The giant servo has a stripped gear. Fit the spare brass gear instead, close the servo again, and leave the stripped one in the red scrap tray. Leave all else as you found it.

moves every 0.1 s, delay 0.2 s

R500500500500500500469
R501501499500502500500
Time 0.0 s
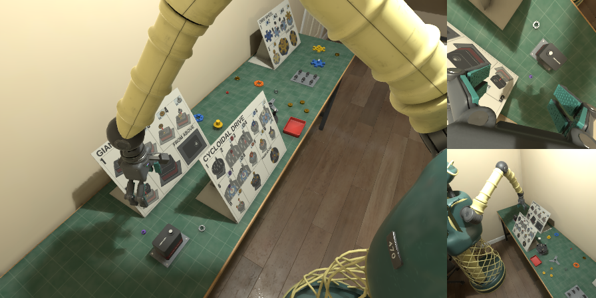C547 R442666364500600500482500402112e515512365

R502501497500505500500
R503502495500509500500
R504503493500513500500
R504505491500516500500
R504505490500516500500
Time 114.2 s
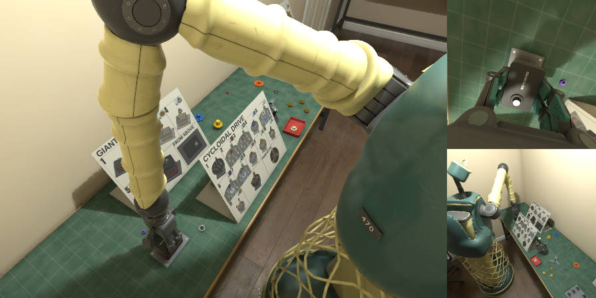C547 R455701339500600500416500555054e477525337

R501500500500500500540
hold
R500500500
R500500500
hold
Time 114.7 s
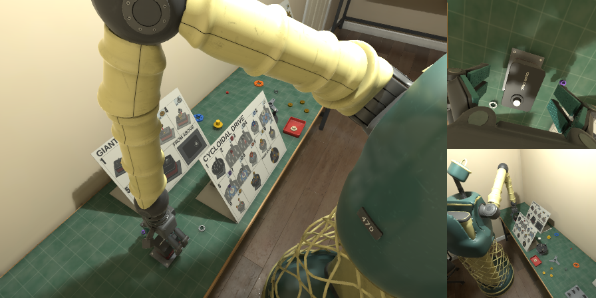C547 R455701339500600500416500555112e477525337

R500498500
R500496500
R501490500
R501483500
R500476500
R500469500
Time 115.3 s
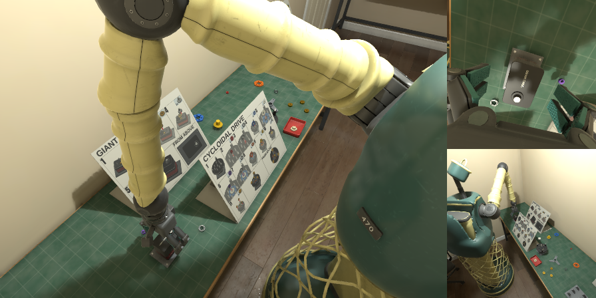C547 R455698339500600500416500555112e478523337

R500462500
R500459499
R500459499
R501461499
R500466499
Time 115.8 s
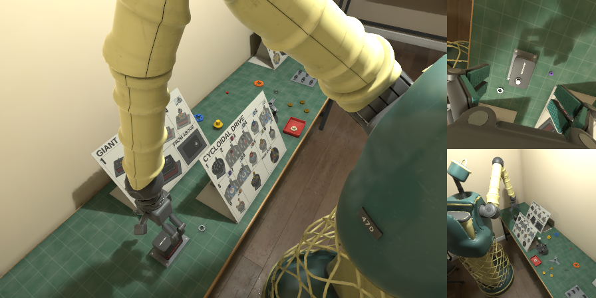C547 R455679339499600500416500555112e490508335

R500474500
R500483500
R499490500
R500496500e502497502
hold
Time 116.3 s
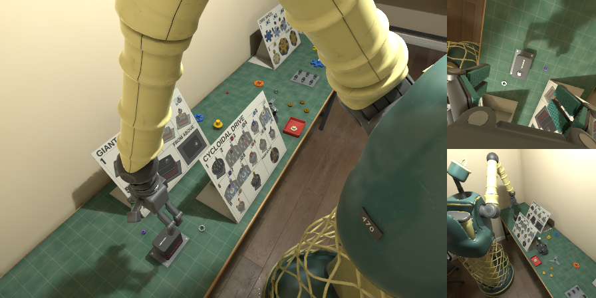C547 R455664339500600500416500555112e503497331

hold
hold
hold
hold
hold
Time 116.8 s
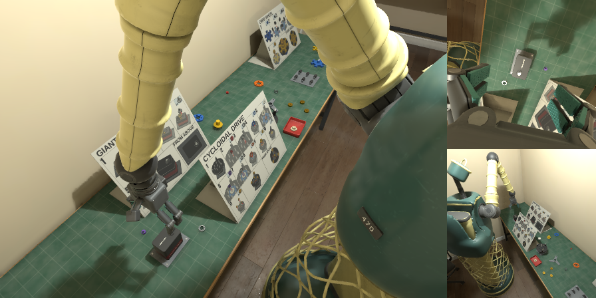C547 R455664339500600500416500555112e503496332

hold
hold
hold
hold
hold
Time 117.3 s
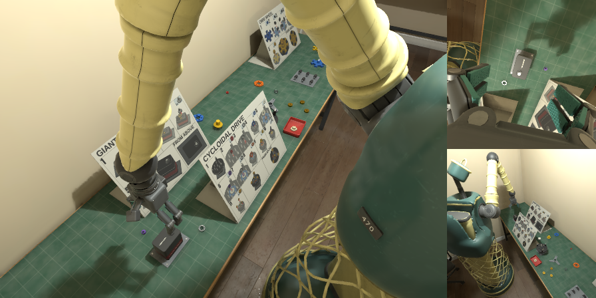C547 R455664339500600500416500555112e503496332

done
